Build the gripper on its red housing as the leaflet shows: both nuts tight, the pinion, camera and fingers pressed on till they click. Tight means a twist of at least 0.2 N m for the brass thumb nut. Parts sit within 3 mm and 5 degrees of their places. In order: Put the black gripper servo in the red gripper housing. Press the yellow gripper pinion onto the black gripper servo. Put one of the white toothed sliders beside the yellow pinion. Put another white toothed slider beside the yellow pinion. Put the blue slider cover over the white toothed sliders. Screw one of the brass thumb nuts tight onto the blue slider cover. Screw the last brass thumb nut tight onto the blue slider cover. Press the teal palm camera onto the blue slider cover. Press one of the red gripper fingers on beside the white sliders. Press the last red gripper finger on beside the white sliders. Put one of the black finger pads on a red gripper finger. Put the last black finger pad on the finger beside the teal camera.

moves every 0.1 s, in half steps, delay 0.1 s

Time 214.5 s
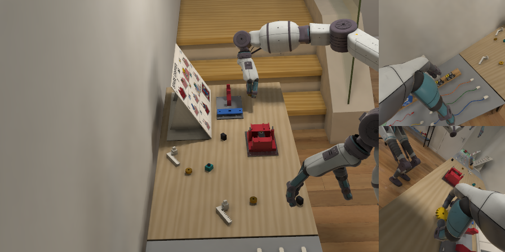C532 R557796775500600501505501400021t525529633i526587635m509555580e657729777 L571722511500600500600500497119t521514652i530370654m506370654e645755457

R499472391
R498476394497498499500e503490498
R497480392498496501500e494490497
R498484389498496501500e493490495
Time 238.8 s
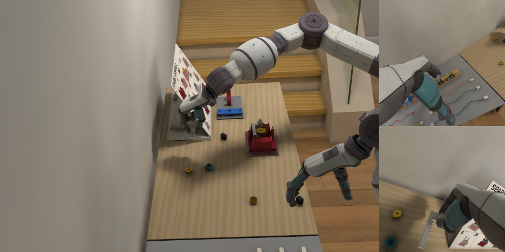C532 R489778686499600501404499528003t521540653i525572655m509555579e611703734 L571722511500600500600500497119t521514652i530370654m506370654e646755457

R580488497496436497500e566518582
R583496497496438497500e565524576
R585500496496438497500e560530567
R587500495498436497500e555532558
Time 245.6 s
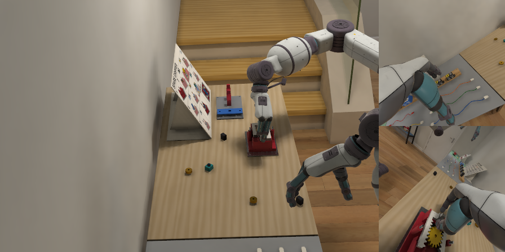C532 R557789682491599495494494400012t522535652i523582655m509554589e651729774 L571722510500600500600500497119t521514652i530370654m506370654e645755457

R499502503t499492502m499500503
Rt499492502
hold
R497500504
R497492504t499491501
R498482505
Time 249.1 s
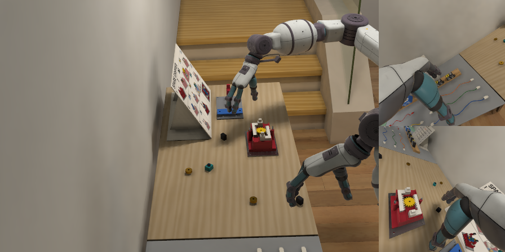C532 R541774725497600497423495436119t522486652i534630654m509630654e667725780 L571722511500600500600500497119t521514652i530370654m506370654e645755457

R464530596503558496500
R467546589503558496500
R473556579503556498500e503502501
R478558567504550500500e497500499
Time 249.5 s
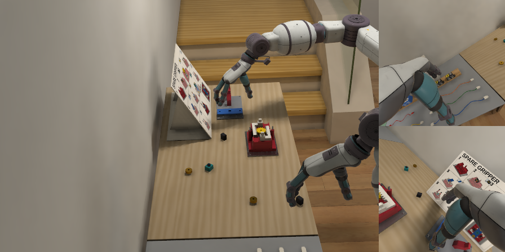C532 R534781745500600497403499475119t522486652i534630654m509630654e669727781 L571722511500600500600500497119t521514652i530370654m506370654e645755457

R481552556504542500500e492500498
R485542538504528500500
R490528519503516501500
R497514506503508501500
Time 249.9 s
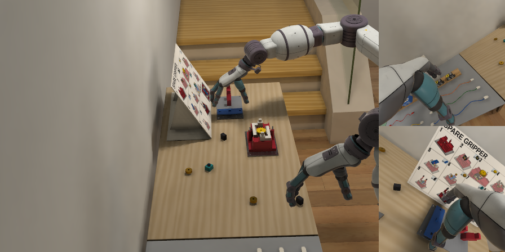C532 R530791756500600499400500502119t522486652i534630654m509630654e668727781 L571722511500600500600500497119t521514652i530370654m506370654e646755457

hold
hold
hold
hold
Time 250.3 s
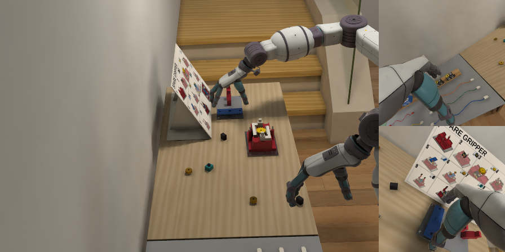C532 R530792757500600500400500504119t522486652i534630654m509630654e668727781 L571722511500600500600500497119t521514652i530370654m506370654e646755457

hold
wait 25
R500510500
R500520500
R498530501
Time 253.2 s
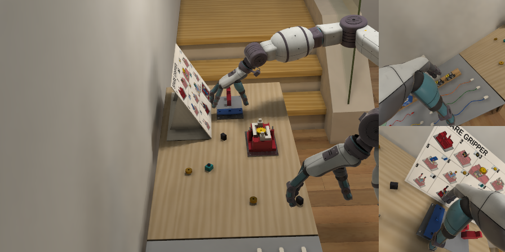C532 R530794756500600500400500504119t522486652i534630654m509630654e668727781 L571722511500600500600500497119t521514652i530370654m506370654e646755457

R498534501
R500532500
R500524500t499507501i500498500m500497500
R500516500t499510501i500495501m500494500
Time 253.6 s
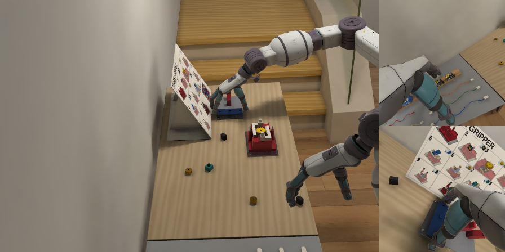C532 R530801757500600500400500504119t522487652i534630654m509630654e667729781 L571722511500600500600500497119t521514652i530370654m506370654e646755457

R500510500i500495501
R500506500t500507500i500494500m500494500
Rt500504501i500497501m500498501
Rt500510502i500496501m500496501
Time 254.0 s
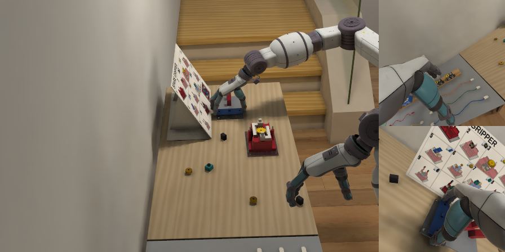C532 R530802756500600500400500504110t521495653i533625654m509626654e667730781 L571722511500600500600500497119t521514652i530370654m506370654e646755457

Rt500515502i500493502m500493501
Rt501517502i500492502m500492500
Ri500491502
Rm500492501
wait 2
R498496501
R499488498
R502472492
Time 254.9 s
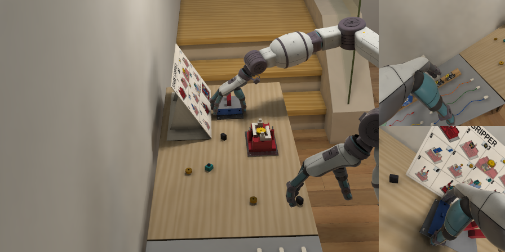C532 R530802757500600500400500504109t521496653i534625655m509625655e667730781 L571722511500600500600500497119t521514652i530370654m506370654e646755457

R507456484
R511436471e509482500
R517426456e510478501
R525422443e510482501
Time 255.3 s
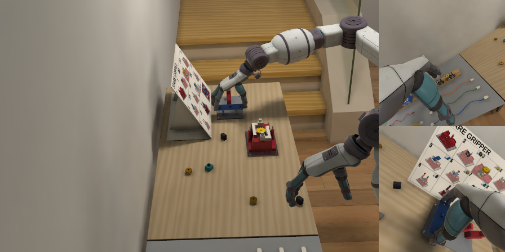C532 R531793753499600500400499504109t521496653i534625655m509625655e668728781 L571722511500600500600500497119t521514652i530370654m506370654e646755457

R531428432e510484501
R538444424e510486501
R540462416e504488500
R543480408e503492501
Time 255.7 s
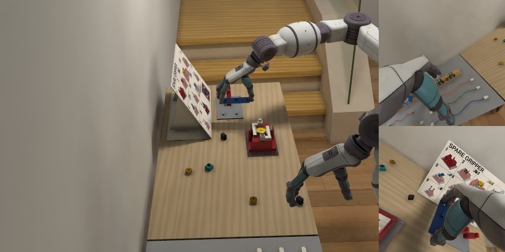C532 R538778738499600500400499504109t521496653i534625655m509625655e671724782 L571722511500600500600500497119t521514652i530370654m506370654e646755457

R543494401e496502500
R545506400e487510498
R544512402e485506497
R541516409e480494493
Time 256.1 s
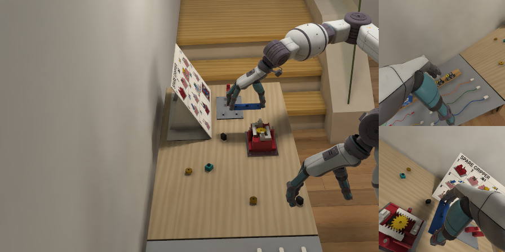C532 R547776717499600500400499505109t521496653i534625655m509625655e670725781 L571722510500600500600500497119t521514652i530370654m506370654e646755457

R539522414
R535526430
R525526450
R512522473
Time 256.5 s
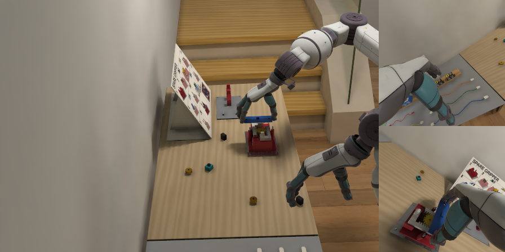C532 R556780699499600500400499505109t521496653i534625655m509625655e665724780 L571722510500600500600500497119t521514652i530370654m506370654e645755457

R505516488
hold
hold
hold
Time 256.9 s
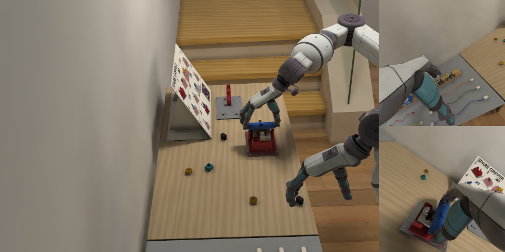C532 R558784695500600500400500504109t521496653i534625655m509625655e664725779 L571722511500600500600500497119t521514652i530370654m506370654e645755457

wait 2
R501502502
R501504502499500503500
R500506500
R500508500
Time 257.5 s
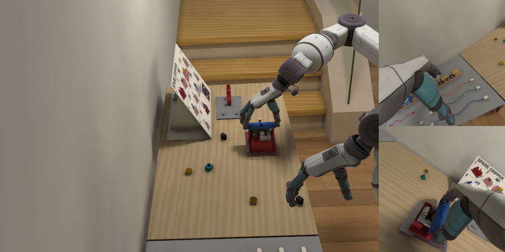C532 R558784695499600500400499504109t521496653i534625655m509625655e664725779 L571722511500600500600500497119t521514652i530370654m506370654e645755457

R502510499
R503510501
R501510502
R500510500
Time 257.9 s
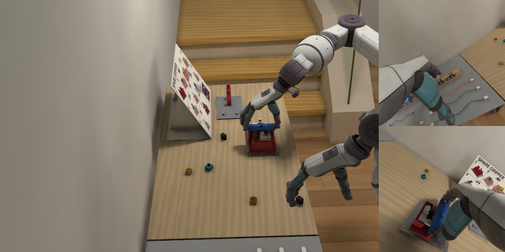C532 R558786695499600500400499504109t521495653i534625655m509625655e664726780 L571722511500600500600500497119t521514652i530370654m506370654e645755457

R500510500
R500510500
R500510500
R500508500
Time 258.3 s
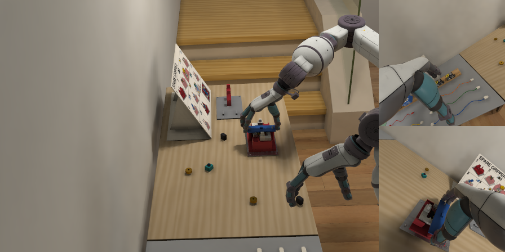C532 R558788696499600500400499504109t521495653i534625655m509625655e664727780 L571722511500600500600500497119t521514652i530370654m506370654e645755457

R500504500
R500504500
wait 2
R500502500t500508501i499496501m500496500
Rt499500500i500499500m500499500e498490497
Rt500499500i500501500m500501500
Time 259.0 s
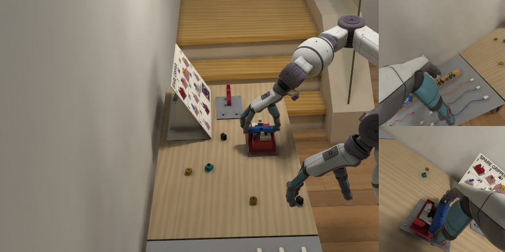C532 R558789696499600500400499504109t521495653i534625655m509625655e664727780 L571722511500600500600500497119t521514652i530370654m506370654e645755457

hold
Rt501500500i500501500m500501500
R500500500i500501500m500502500
Rt500497500i500504499m500504500
Rt500497500
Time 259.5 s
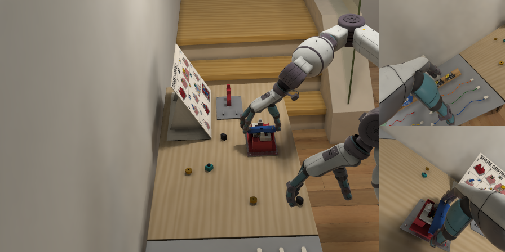C532 R558789695499600500400499504114t522493653i534627654m509627655e664726779 L571722511500600500600500497119t521514652i530370654m506370654e646755457

Rt500496500i500502500m500502500
Rt500497500i500499501
R500498500m500499500
R500492500i500498501m500498500
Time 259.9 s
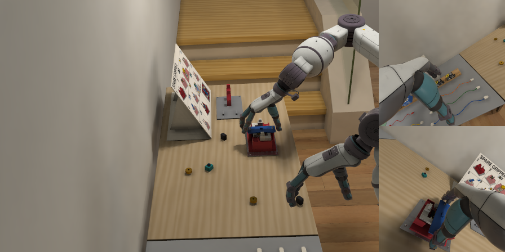C532 R558789695499600500400499504119t521488652i534630654m509630655e664726779 L571722511500600500600500497119t521514652i530370654m506370654e646755457

R500486496t500504501i500497501
R497482481502496499500t500508501i500493501m500496500
R491480464502490499500t500509501i500492500m500494500
R485482440500482500500t500509500i500492500m500491500
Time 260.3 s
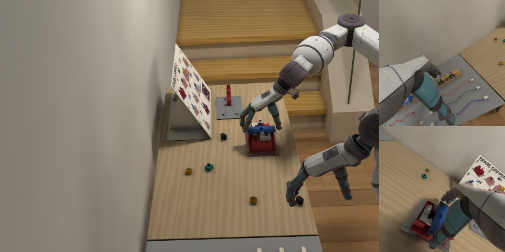C532 R558786694499600500400499503114t521492653i534625655m509628655e663725779 L571722511500600500600500497119t521514652i530370654m506370654e646755457

R483486416500476500500t500509500i500492500m500490500
R480492399500472500500t500510500i500491500m500489500e429476462
R477498389500468500500t500511500i500489500m500489500e422472454
R475500386500466500500t500511500i500490500m500489500e419480449
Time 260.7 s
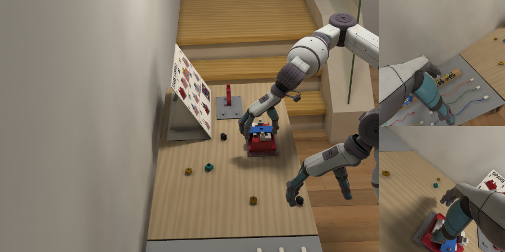C532 R554783677499600500401499486091t521503653i534613655m509616654e650721773 L571722511500600500600500497119t521514652i530370654m506370654e646755457

R474502387499466498500t500510500i500490500m500489500e419486444
R475508386497468499500t500509500i500490500m500489500e422490442
R480514385498468501500t500509500i500489500m500489500e425494439
R479520388498466501500t500509500i500489500m500489500e426502433 Le501500502
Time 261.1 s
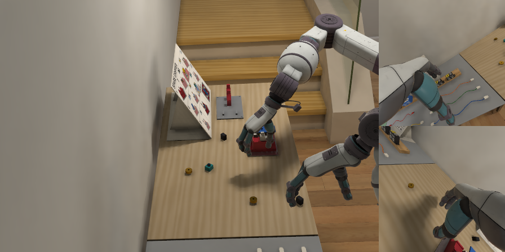C532 R548784652500600501408500462065t521516653i534600655m509602655e632717760 L571722511500600500600500497119t521514652i530370654m506370654e645755457

R476522390498466501500t500508500i500495500m500495500e427506431
R476524390498468501500t500502500i500495500m500495500e428512428
R477528392497468499500t500502500m500496500e433514425
R477524401497470499500m500498500
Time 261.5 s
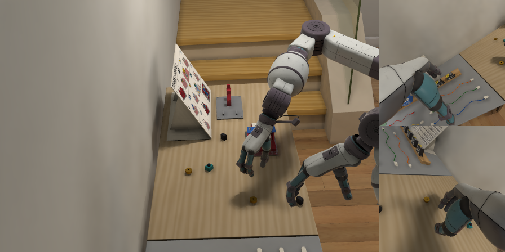C532 R544789627500600501420501440046t521525654i534591655m509592655e615717745 L571722511500600500600500497119t521514652i530370654m506370654e645756457

R483524416498476501500t500507499i500496499m500497499
R488518441498484501500t500502500i500500499m500499500
R491508464498490501500i500501500
R496502484498494501500
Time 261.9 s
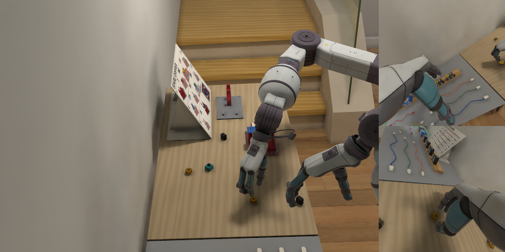C532 R540793608501600501433501426038t522529653i534587654m509588654e604720731 L571722510500600500600500497119t521514652i530370654m506370654e645755457

hold
hold
hold
R500510500
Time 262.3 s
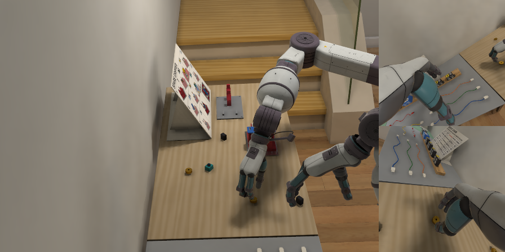C532 R539794606500600500435500424041t521528653i534589655m509589654e603721729 L571722511500600500600500497119t521514652i530370654m506370654e645755457

R500522500e498502497
R500532500
R500532500
R502532499
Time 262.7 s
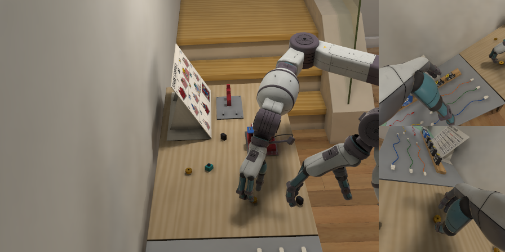C532 R539797606500600500435500424041t521528653i534589655m509589654e603722729 L571722511500600500600500497119t521514652i530370654m506370654e646755457

R499524498t500502500i500498500m500498500
R499518498t500506500i500494500m500495500
R498512501m500495500
R498506501t500505500i500494500m500495500
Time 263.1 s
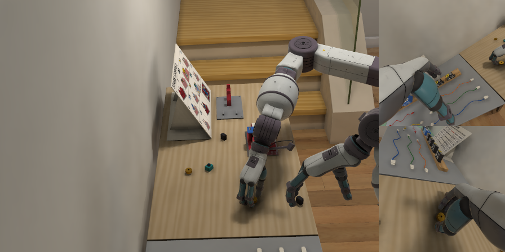C532 R539803606501600500435500424037t521530653i534587655m509587655e602726728 L571722511500600500600500497119t521514652i530370654m506370654e646755457

Rt500505500i500494500m500495500
R500502500i500494500m500495500
Rt500505500i500494500m500495500
Rt500506500i500494500m500495500
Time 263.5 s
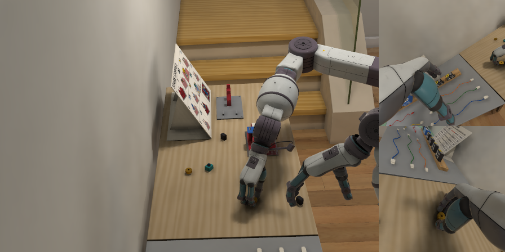C532 R539804606501600500435500424024t522535654i534579655m509580655e602726728 L571722511500600500600500497119t521514652i530370654m506370654e646755457

Rt500506500i500494500m500495500
Rt500502500i500499500m500498500
Rt500507498i499497499m500498499
Rt501512497i499495498m500497498
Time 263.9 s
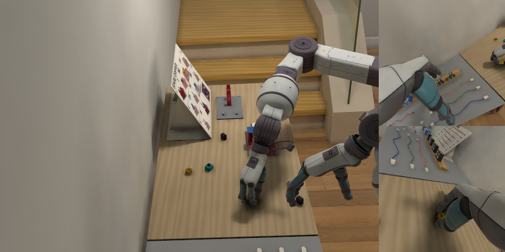C532 R539804606501600500435500424019t521536654i534575656m509576655e602726728 L571722511500600500600500497119t521514652i530370654m506370654e646755457

Rt501515495i499493497m500495497
Rt501514496i499494498
Rt501514496i499493498m500493498
hold
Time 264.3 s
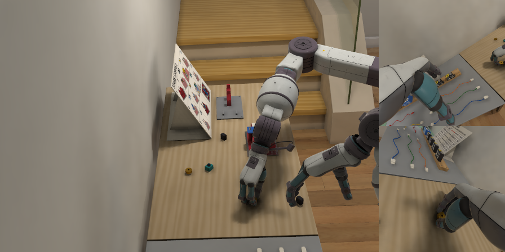C532 R539804606501600500435500424016t521538653i534574655m509576654e602726728 L571722511500600500600500497119t521514652i530370654m506370654e646755457

hold
R500496500
R499488503
R503470510500494500500
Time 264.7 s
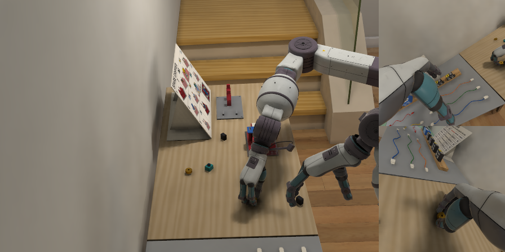C532 R539804606501600500435500424016t521538653i534574655m509576655e602726728 L571722511500600500600500497119t521514652i530370654m506370654e646755457

R507454521500486500500
R511436537498474501500
R519424551500464500500e532484546
R522418564500458500500e537490550
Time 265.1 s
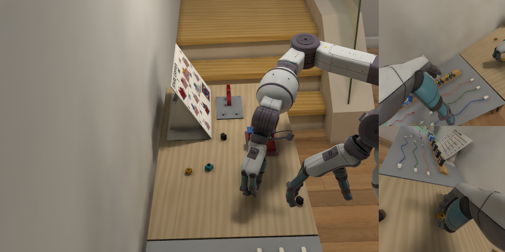C532 R540794611500600500443500418016t521538653i534574655m509576655e606724734 L571722510500600500600500497119t521514652i530370654m506370654e646755457

R523422570499454498500e535502547
R525432578499450498500e533512543
R529450585501450497500t503514497m499493497e531518540
R530466595501450497500e534518541
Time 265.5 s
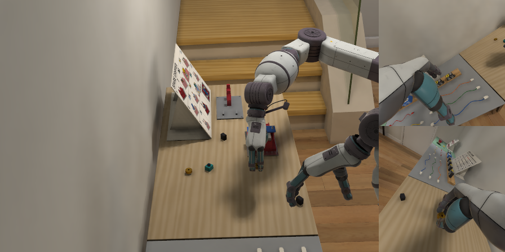C532 R546778626499600499474499403016t521538653i534574655m509576655e614723745 L571722511500600500600500497119t521514652i530370654m506370654e646755457

R532482603501450497500e537520541
R534494607501450497500e535524538
R536498606503450496500e532520533
R534504607503450496500e529514527
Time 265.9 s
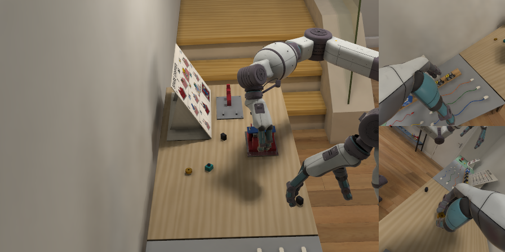C532 R553773647498600499511499401016t522539654i534574655m509576655e623728754 L571722511500600500600500497119t521514652i530370654m506370654e646755457

R532504608503450496500e532512528
R534508607503450496500e526510522
R532514603503452496500e525508520
R531518602503454498500e524506519
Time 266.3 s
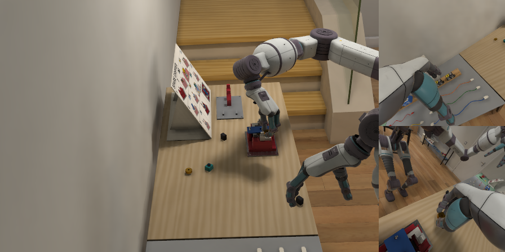C532 R561774671499600498547499412016t522539654i534574655m509576655e631731761 L571722511500600500600500497119t521514652i530370654m506370654e646755457

R531524597503456498500e524510519
R526524579503464496500e519508514
R518522557503474496500
R510518531503484498500
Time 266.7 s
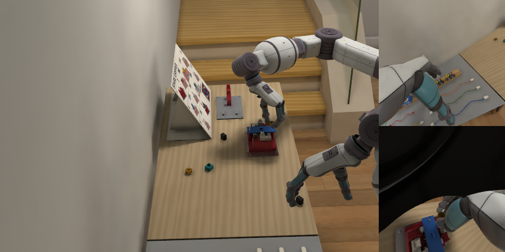C532 R567778691500600498572499431016t522539654i534574655m509576655e637733766 L571722511500600500600500497119t521514652i530370654m506370654e646755457

R504514511503492498500
Rt501511497
R500502500t500509498i498495499m500495498
hold
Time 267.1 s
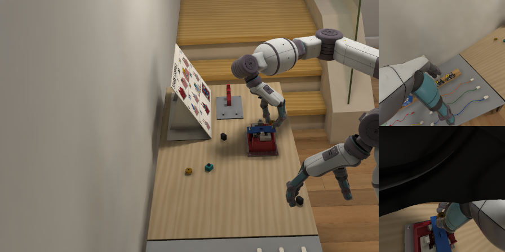C532 R569781695501600499577499437016t522539654i534574655m509576655e637734766 L571722511500600500600500497119t521514652i530370654m506370654e646755457

hold
R500500500500512500500t501510497
R500500500501524502500
R501500502501538502500
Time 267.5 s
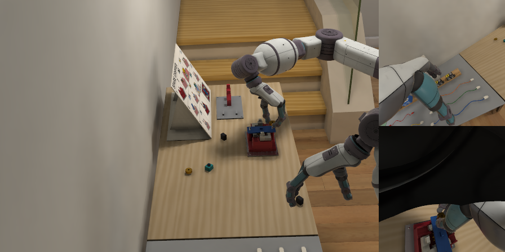C532 R569781695501600499575499434016t522538654i534574655m509576655e638734767 L571722511500600500600500497119t521514652i530370654m506370654e646755457

R500500500500548500500
R500500500498554501500t501512497i499494497m500494497e548498528
R502500499498554501500t501513496i499493497
R503498501498554501500t501514496m500493497
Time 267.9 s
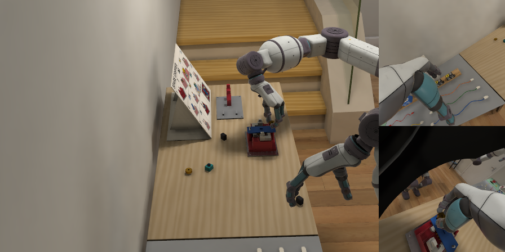C532 R568781695500600500549500413016t522538654i534574655m509576655e646735771 L571722511500600500600500497119t521514652i530370654m506370654e646755457

R503498501498552501500
R501500502498542501500
R500500500498530501500
R500500500498518501500e518494508
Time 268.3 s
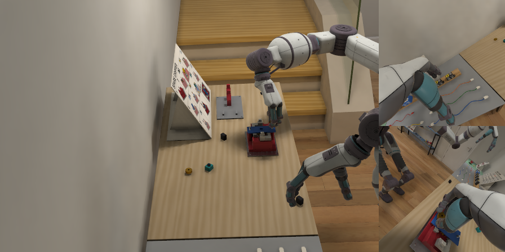C532 R569781695501600500514500401016t522538653i534574654m509576654e656735776 L571722511500600500600500497119t521514652i530370654m506370654e646755457

hold
hold
hold
R500502500499500503500
